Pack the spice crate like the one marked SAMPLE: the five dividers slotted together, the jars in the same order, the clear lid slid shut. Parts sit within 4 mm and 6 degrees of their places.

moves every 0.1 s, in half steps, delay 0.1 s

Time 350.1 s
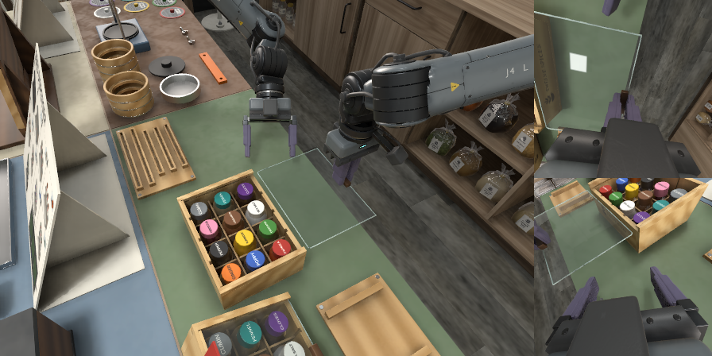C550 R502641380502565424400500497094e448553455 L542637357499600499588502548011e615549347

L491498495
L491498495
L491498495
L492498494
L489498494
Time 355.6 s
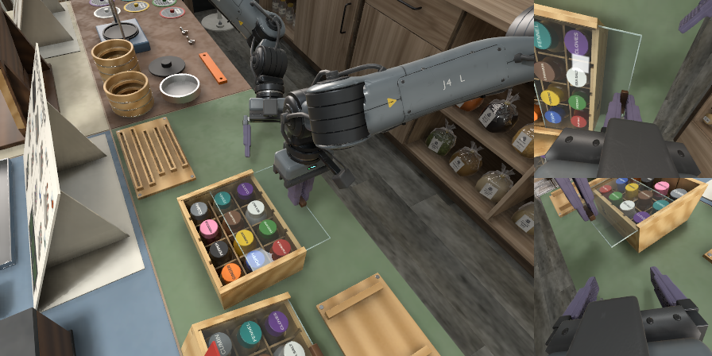C550 R502641380502565424400500497094e448553455 L517637344499600499588501548011e590549342

L491500493
L489500494
L489498494
L489498494
L492500494
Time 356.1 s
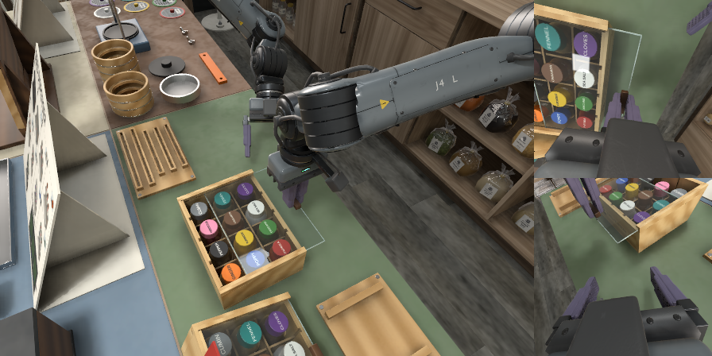C550 R502641380502565424400500497094e448553455 L515637343499600499588501548011e588549342

L492500494
L489500494
L488500493
L489500494
L491500495
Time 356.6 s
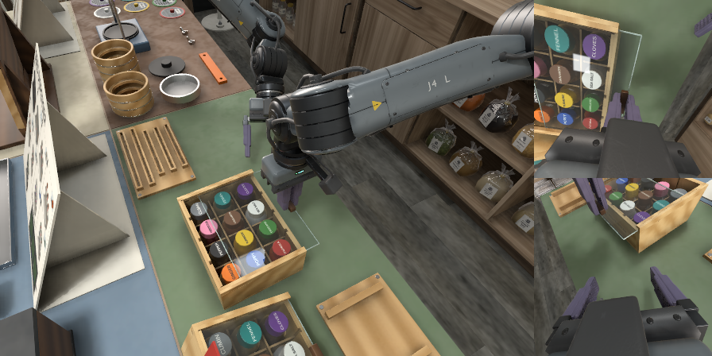C550 R502641380502565424400500497094e448553455 L512637341499600499587501548011e585548342

L491498495
L489498494
L489498494
L489500494
L491500495
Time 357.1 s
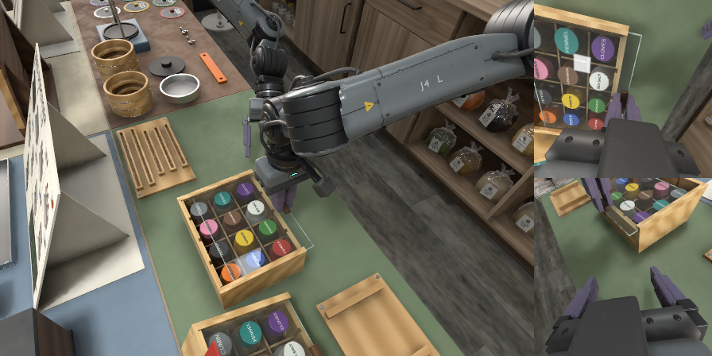C550 R502641380502565424400500497094e448553455 L509636340499600499587501549011e582547341

L491498495
L489498494
L491500495
L492500497
L495500496
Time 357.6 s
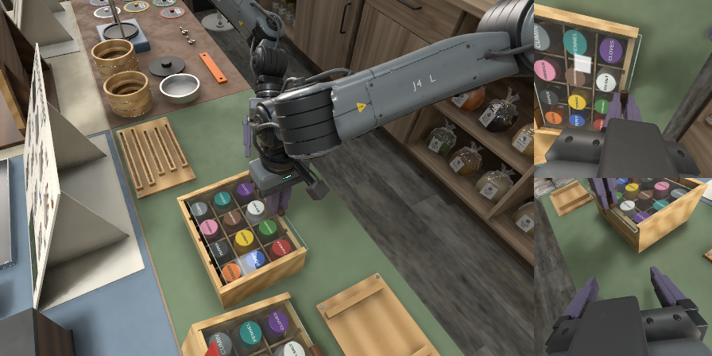C550 R502641380502565424400500497094e448553455 L507637338499600499587501549011e579547341

L495500496
L495500496
hold
L497500498
hold
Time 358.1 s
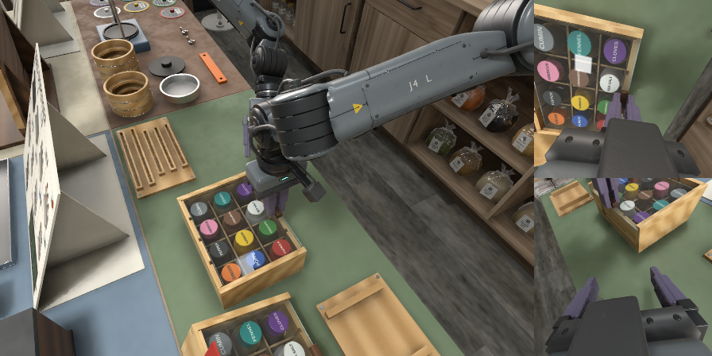C550 R502641380502565424400500497094e448553455 L506637338499600499587501548011e578546341

L497500498
L497500498
L497500498
L500500500
hold
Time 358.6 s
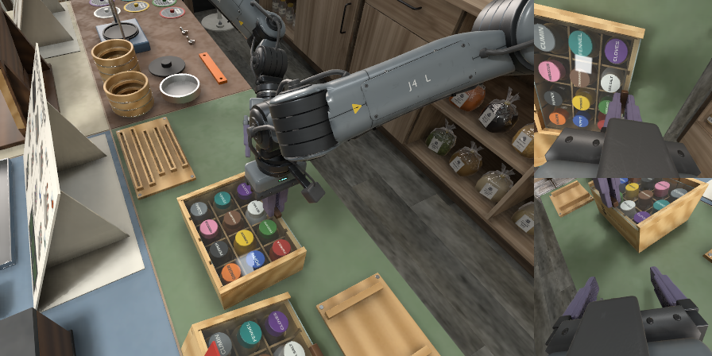C550 R502641380502565424400500497094e448553455 L505637337499600499588501548011e578546341

hold
hold
hold
hold
L498500499500500500518
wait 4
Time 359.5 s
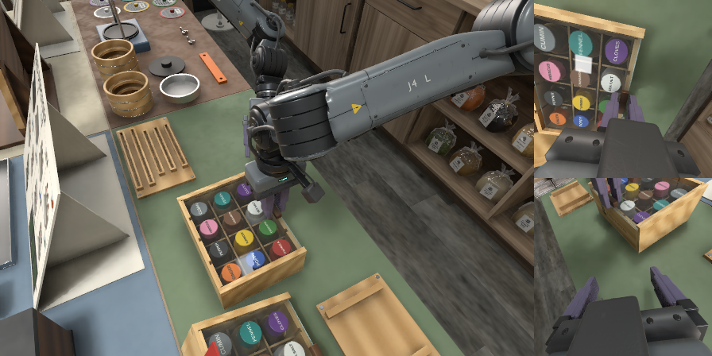C550 R502641380502565424400500497094e448553455 L505637337499600499588501548025e578546341

hold
hold
hold
R500492500 L502488501500500500540
R500482503503500500500 L502474501500500500540
R499470507506500499500 L502458501500500500540
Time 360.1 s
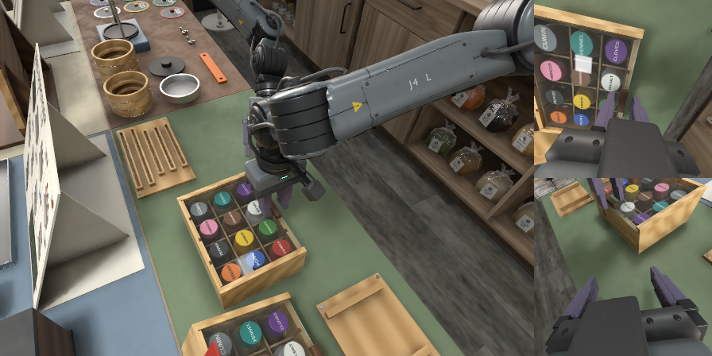C550 R502639380502566425400500497094e447552456 L505634337499600499588501548029e578546341

R501462508506500499500 L507448501500500500540
R501460511507500501500 L522450497498500499540e516486477
R503458512510500500500 L539456495498500499540e526464450
R503458512513500500500 L552462492501502498535e538454438
R502458514514500501500 L559470493e546456444
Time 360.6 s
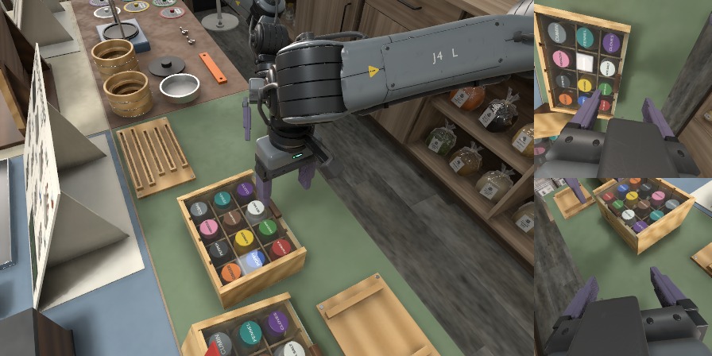C550 R502629383503571430400501497094e442549459 L511622337499600498588502548081e582542335

R503458522520500500500 L562474495e550458452
R505460526524500501500 L562472495501502498500e549456457
R503462525524500501500 L561470494e549452460
R503462525524500501500 L561470494e548448461
R503466525522500502500 L555476495e542452469
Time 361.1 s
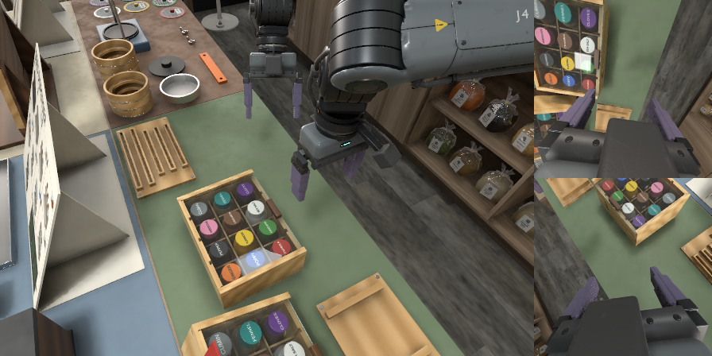C550 R503617390502586448400501497094e439545462 L530613335499600498588501547094e598527319

R503472522520500500500 L546480496501502498500e536460477
R502480517514500501500 L534484499e525468484
R501486511510502500500 L522490497
R502494507 L511496499e508488493
hold
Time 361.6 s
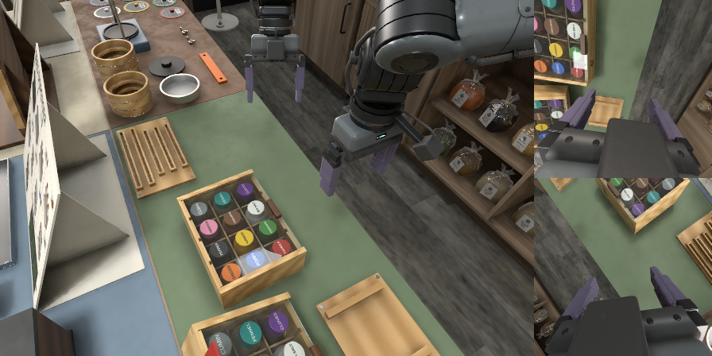C550 R504612394502591459400501498094e441545464 L538609334500600499589501546094e605519315

hold
hold
R500500500
hold
hold
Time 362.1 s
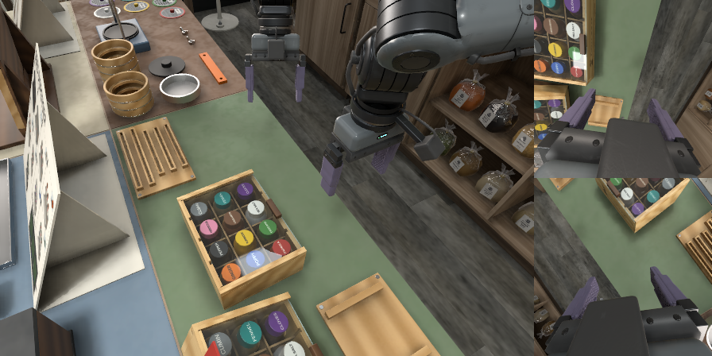C550 R504612394502591459400501498094e441545464 L538609334500600499589500546094e605519315

hold
hold
hold
hold
hold
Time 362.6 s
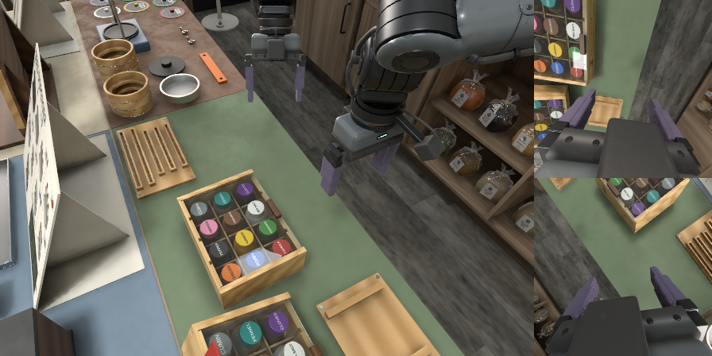C550 R504612394502591459400501498094e441545464 L538609334500600499589500546094e605519315

done
